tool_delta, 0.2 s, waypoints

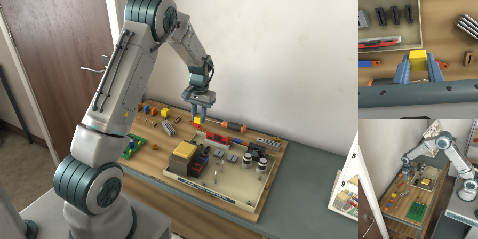R 62 600 863, 0 100 0, -86 0 50, 27. Base. Camera 702, -1 57 82, 100 2 0

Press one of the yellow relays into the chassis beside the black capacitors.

R518448499500500500473 B500500500
